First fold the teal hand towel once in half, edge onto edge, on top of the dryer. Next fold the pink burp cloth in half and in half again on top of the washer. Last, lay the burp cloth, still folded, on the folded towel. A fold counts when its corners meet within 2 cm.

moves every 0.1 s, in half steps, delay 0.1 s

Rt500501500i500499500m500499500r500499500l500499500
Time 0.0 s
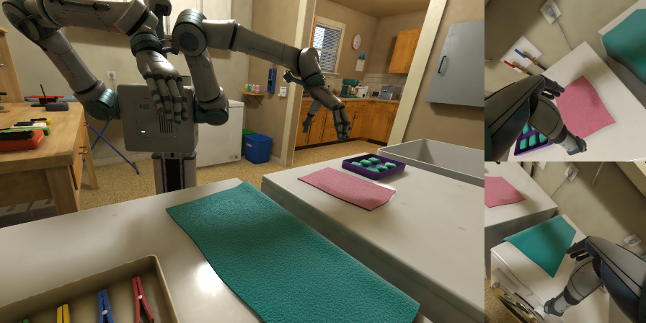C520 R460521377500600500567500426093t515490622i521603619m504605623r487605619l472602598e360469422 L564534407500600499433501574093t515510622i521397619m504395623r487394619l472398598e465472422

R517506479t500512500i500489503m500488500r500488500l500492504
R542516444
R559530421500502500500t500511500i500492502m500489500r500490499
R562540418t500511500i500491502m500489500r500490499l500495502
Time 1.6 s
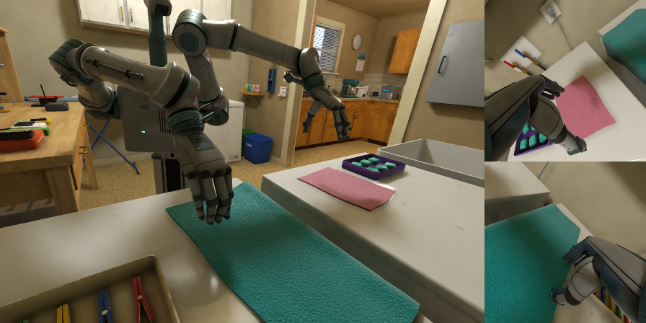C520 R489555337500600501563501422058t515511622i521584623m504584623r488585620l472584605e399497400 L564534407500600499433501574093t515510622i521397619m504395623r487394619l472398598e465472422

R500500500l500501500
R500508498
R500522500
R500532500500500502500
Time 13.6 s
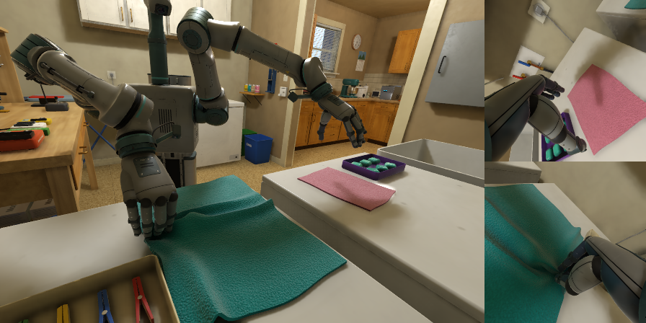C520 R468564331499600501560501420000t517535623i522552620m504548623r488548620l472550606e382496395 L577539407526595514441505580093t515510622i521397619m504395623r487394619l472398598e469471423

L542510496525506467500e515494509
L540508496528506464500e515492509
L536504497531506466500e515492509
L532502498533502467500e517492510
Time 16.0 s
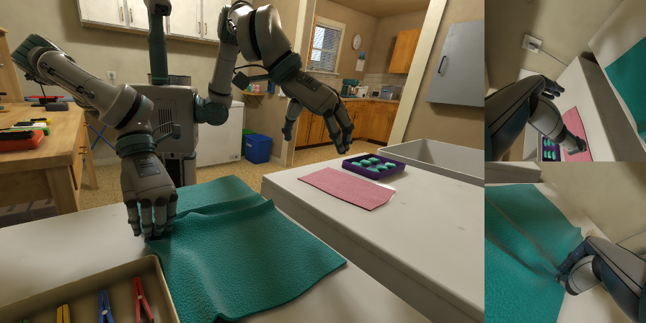C520 R468565331499600501560501420000t517535623i522552620m504548623r488548620l472550606e382496395 L537526353522593529422499563093t515510622i521397619m504395623r487394619l472398598e494463439

L478486485488496511500
L492494492
hold
hold
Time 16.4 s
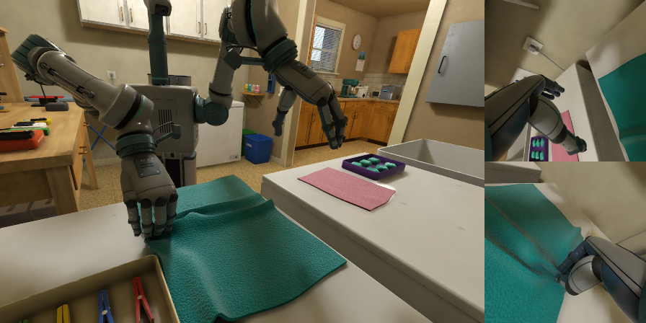C520 R468565331499600501560501420000t517535623i522552620m504548623r488548620l472550606e382496395 L532523350515596523421498561093t515510622i521397619m504395623r487394619l472398598e495463440

hold
L500502502
L501508504502502501500
L500520506505502503500e521504503
L497536511508504506500e538508503
L494550516508506508500e549514506
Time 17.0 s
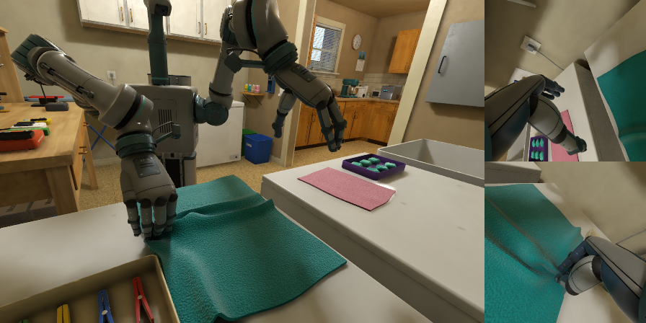C520 R468565331499600501560501420000t517535623i522552620m504548623r488548620l472550606e382496395 L532525350514596524421496562093t515510622i521397619m504395623r487394619l472398598e497463440

L491558521509508510500e560520508
L485560522509510510500e570528509
L479560522509512510500e577534510
L472558521505514511500e580544513
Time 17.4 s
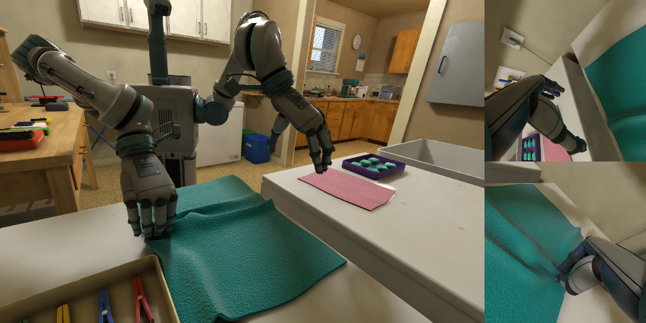C520 R468565331499600501560501420000t517535623i522552620m504548623r488548620l472550606e382496395 L530537355509595530426487565093t515510622i521397619m504395623r487394619l472398598e509468442

L468552518501516512500e584554516
L465540517497518511500e581560519
L466528513492516508500e577566520
L467516508485514508500e571572521
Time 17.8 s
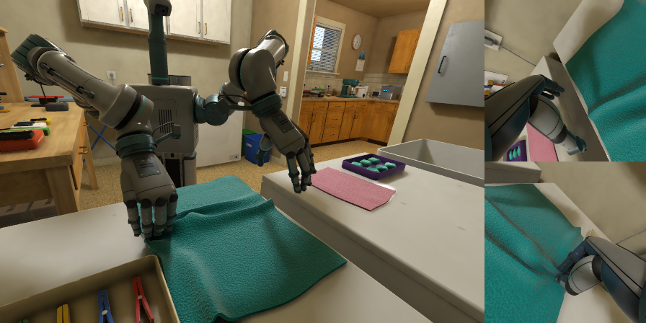C520 R468565331499600501560501420000t517536623i522552620m504548623r488548620l472550606e382496395 L523548359505595530435481573093t515510622i521397619m504395623r487394619l472398598e526478446

L470506505482512509500e562572524
L475498506479510507500e551570524
L481490505479508505500e545568522
L486486503479504505500e534560520
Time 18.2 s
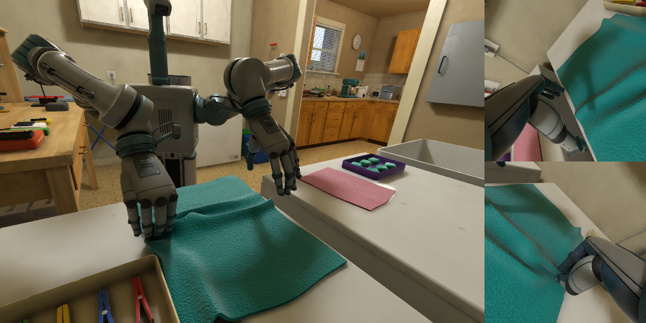C520 R468565331499600501560501420000t517536623i522552620m504548623r488548620l472550606e382496395 L517549360503599517443488581093t515510622i521397619m504395623r487394619l472398598e540494451

L492486502483502504500e525550516
L494486501486500503500e517538512
L496490501490500502500e510526508
hold
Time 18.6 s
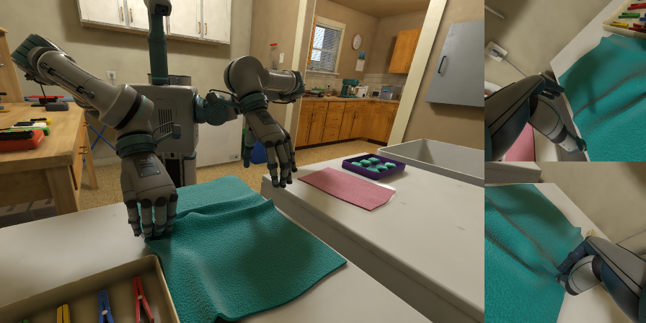C520 R468565331499600501560501420000t517536623i522552620m504548623r488548620l472550606e382496395 L515546360500600503444498583093t515510622i521397619m504395623r487394619l472398598e546505455

hold
hold
hold
L498510499t500489500i500510503m500511500r500511500l500507504
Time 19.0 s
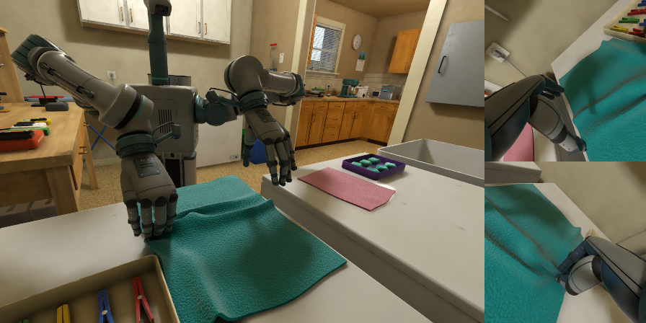C520 R468565331499600501560501420000t517536623i522552620m504548623r488548620l472550606e382496395 L515546360500600501445499583093t515510622i521397619m504395623r487394619l472398598e546506455

L496520499t500488500i500511503m500512500r500512500l500508504e505514495
L496524499t500489500i500511503m500512500r500511500l500509504e505516495
R500500500 L496526499t500489500i500511502m500511500r500510499l501509504e505516497
L494524500t500488500i500510501m500512500r500511500e503514495
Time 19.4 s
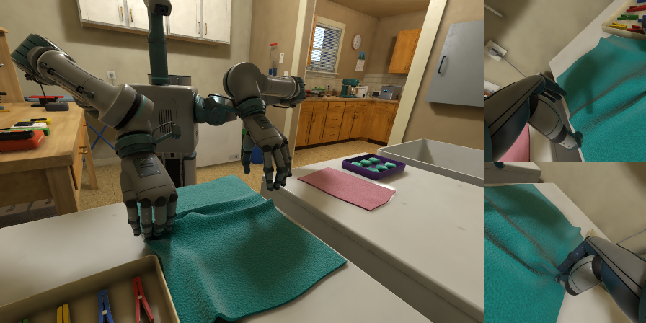C520 R468565331499600501560501420000t517536623i522552620m504548623r488548620l472550606e382496395 L514550360500600501444499583075t515498622i521408622m504408623r488407620l472407603e547508454

L494522500t500495500i500501500m500501500r500506500l500505502e503512495
L493522498t501485499i500506501m500503500r500504500l500504501e503512495
L493524498t500501500i500503500m500503500r500503500l500504501
L496524499t500501500i500504500
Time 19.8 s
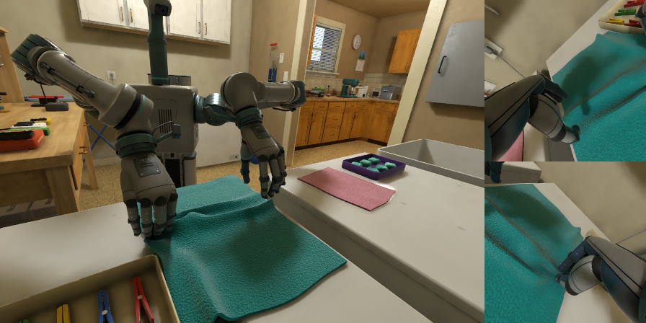C520 R468565331499600501560501420000t517536623i522552620m504548623r488548620l472550606e382496395 L513555359500600501444499583055t515485622i521415623m504414623r488415620l472414605e547511453

L496522499500500502500t499503500i500499500l500501500
L498514500
hold
Ll500498500
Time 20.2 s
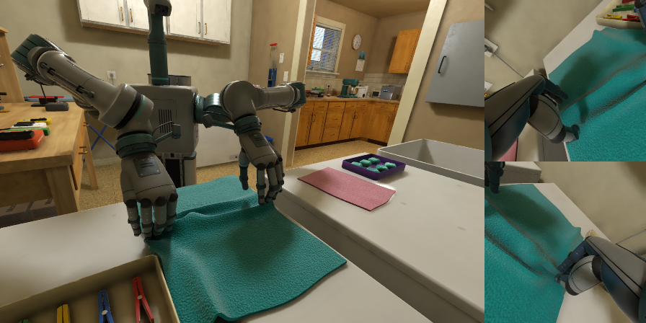C520 R468565331499600501560501420000t517536623i522552620m504548623r488548620l472550606e382496395 L512559359499600501444499583055t515487622i521417624m504418623r488418620l473416606e548512452

Lt501492499m500503499l500500501
L500502500t501500500m500500499l500498500
L500516498t500501500m500499500l500501500
L498530499498500500500
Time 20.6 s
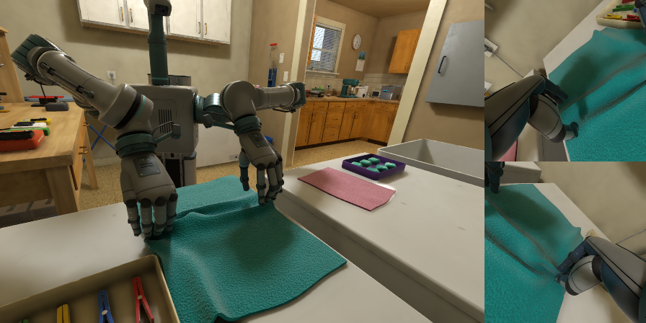C520 R468565331499600501560501420000t517536623i522552620m504548623r488548620l472550606e382496395 L512559359499600501444499583051t515484622i521416623m504419622r488418620l473415605e548512452

L498536499
L498536500t500501500
L500524500l500499500
L500514500t500494500i500498500m500502500r500502500l500502501
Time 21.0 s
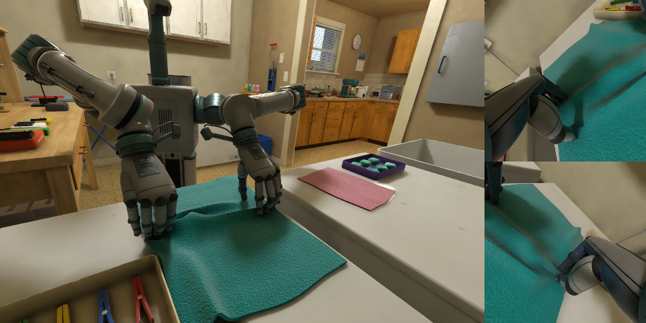C520 R468564331499600501560501420000t517536623i522552620m504548623r488548620l472550606e382496395 L512566359499600500444500583055t515487622i521416623m504418623r488418620l473416606e548513452

Lt501485498i500503500m500504500
L500510500t502476495i500509500m500507499
Lt502478494i500510500m500507499
L500508502t501488497r500501500l500502500
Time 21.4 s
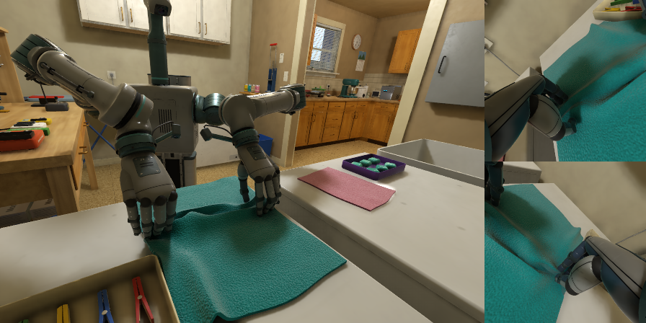C520 R468564332499600501560501420000t517536623i522552620m504548623r488548620l472550606e382496395 L512566359500600499444500583041t516475620i521418623m504420623r488419620l473418606e548513452

Lt500498500i500505500m500505500r500503500l500503501
Lt499505502r500506500l500506501
Lt499503502i500505499m500507500r500509500l500508501
Lt499503502r500510500l500509501
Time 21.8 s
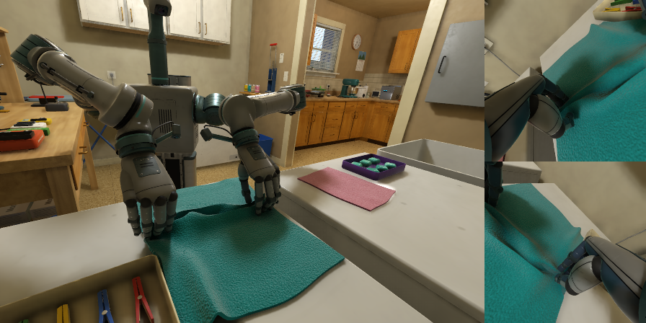C520 R468564331499600501560501420000t517536623i522552620m504548623r488548620l472550606e382496395 L512566359500600499444501583026t516466618i521423624m504427622r488424620l473422607e548514452

Lt499503502i500503499
Lt500497500i500504500m500503500
Lt502483494i500511499m500506499
Lt504471485i500519496m500510497l500501500
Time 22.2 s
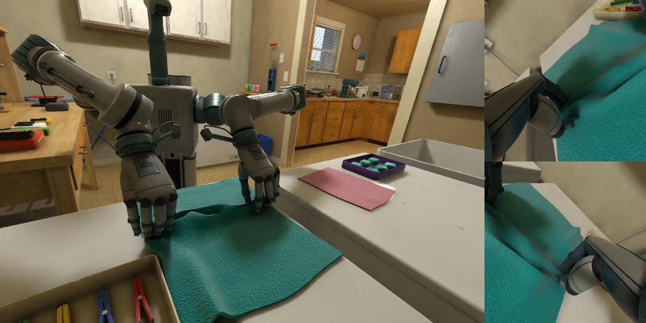C520 R468564331499600501560501420000t517536623i522552620m504548623r488548620l472550606e382496395 L512566359500600499444500583021t516466620i521427623m504432622r488432620l473430608e548514452

Lt504471484i499520495m500512497r500502500l500503500
Lt503478488i499517495m501511497r500504500l500504500
hold
L500506502502500500500t504478487i500517495m501511497r500504500l500503500
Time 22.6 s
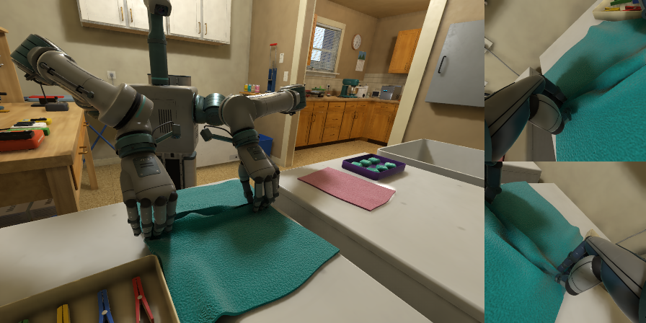C520 R468564331499600501560501420000t517536623i522552620m504548623r488548620l472550606e382496395 L512566359500600499444500583004t516454616i520435622m504436621r488435620l473433608e548514452

Li500518495m500512497r500503500l500503500
L500508500t504478486m500512496
Lt504477486i499519494m500513496r500502500l500502500
Lr500502500l500502500
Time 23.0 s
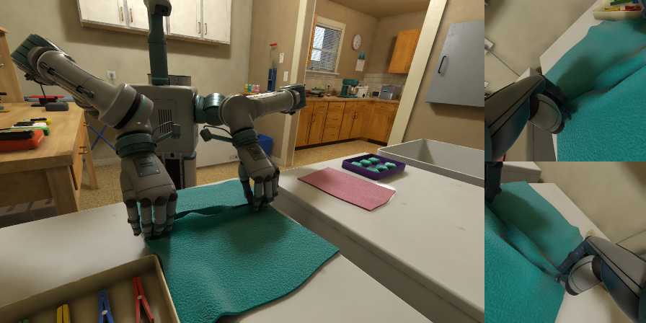C520 R468564331499600501560501420000t517536623i522552620m504548623r488548620l472550606e382496395 L512566359500600499444501583003t517454617i521435622m504437622r488438620l473436608e548513452

Li500519494
Lt504476485i500520494m501513495r500502500
hold
Ll499501500
Lm500514495r500502499
R500496500500502500500 L501500504
R499480504500504500500 L500480510502502501500t504475484i499520493l500501500
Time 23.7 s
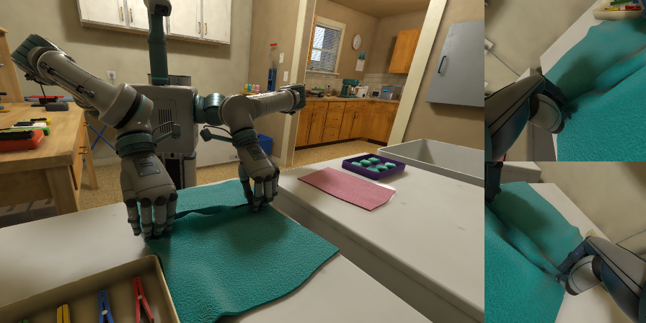C520 R468564331499600501560501420000t517536623i522552620m504548623r488548620l472550606e382496395 L512566359500600500444501583003t517454617i521435622m504437623r488440620l472438608e548513452

R498464509500504500500 L500458515502502501500i499521493
R495450514500504500500 L499440519502502501500e503504512
R492438516 L495430522e502506508
R487432522502500501500 L492426525504500501500e500500502
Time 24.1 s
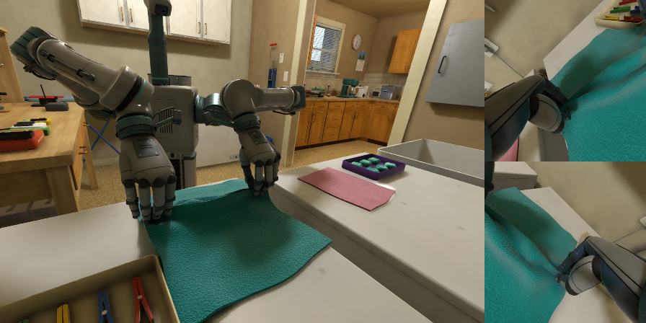C520 R468557333499600501557501418000t517536623i522552620m504548623r488548620l472550606e380492397 L511558361499600501446499584003t516454617i520435622m504437623r488440619l472439608e549514454

R483424529503500503500 L486422526r500501500e498488500
R478416534505500503500 L479418532505500503500e495480497
R473416542505500503500 L473416540507500502500t504474484e492474494
R472420546507500504500 L470420545507498502500e492474494
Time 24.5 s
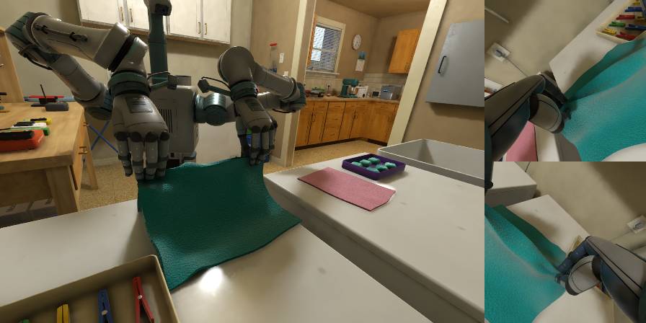C520 R464541339498600502557503418000t517536623i522552620m504548623r488548620l472550606e376484402 L508541368498600503446496584003t516454617i520435622m504437623r487440620l472439608e548513455

R469424551508500506500 L469422549507498504500l500501500e492476494
R468430553507500504500t505543473 L469430551509500504500m501515494e493474498
R467436556507500504500 L468434553509500504500r500502500e491470496
R467442556505500505500 L466440554e490470500
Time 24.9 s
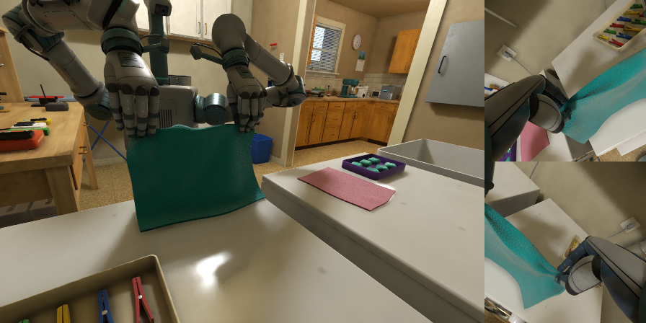C520 R457523352495600507557509418000t517536623i522552620m504548623r488548620l472550606e369477410 L501523380494599508446490584003t516454618i520435622m505437623r487440620l472440608e547508454

R468452553505500505500 L468452551505500503500e490474502
R469460551 L469458551505500503500t504473483e489472505
R472466546505498503500 L472464546e490472509
R473472542 L475472541504498501500
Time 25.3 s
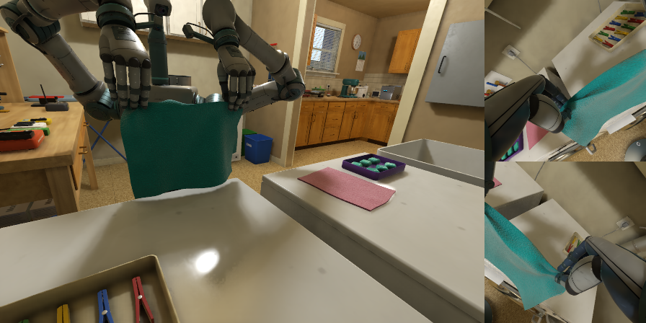C520 R450513363493599510556512418000t517536623i522552620m504548622r488548620l472550606e362471417 L494513391493599511446487583003t516454618i520435622m505437623r487442620l472440608e545503455

R479478532 L481480532i500521493
R490490517 L490488517
hold
hold
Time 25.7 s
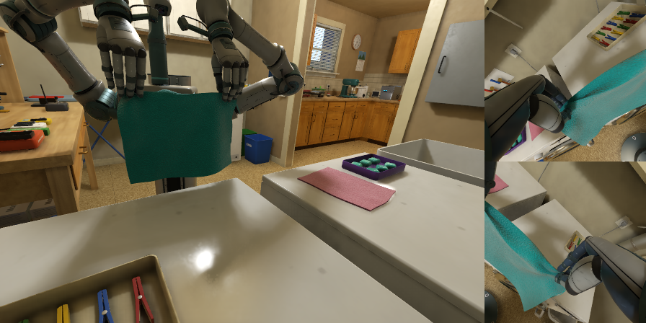C520 R446509369492599511557513419000t517535623i522552620m504547622r488548620l472550606e358470421 L490509397492599512446486583003t516454618i519435622m505437623r487442620l472440608e543498457

hold
hold
hold
hold
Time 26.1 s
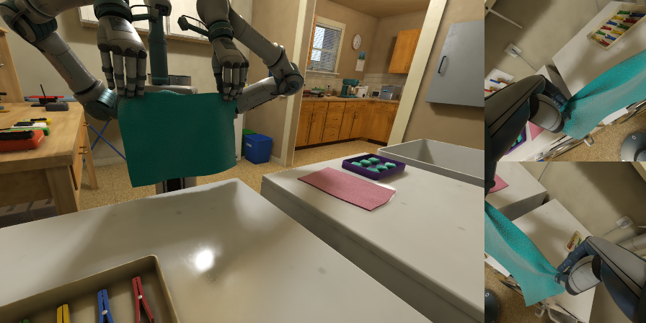C520 R446510369492599511557514419000t517535623i522552620m504547622r488548620l472550606e358470421 L490509397492599512446485583003t516454618i519435622m505437623r487442620l472440608e543498457

hold
hold
hold
R501514496 L501516498
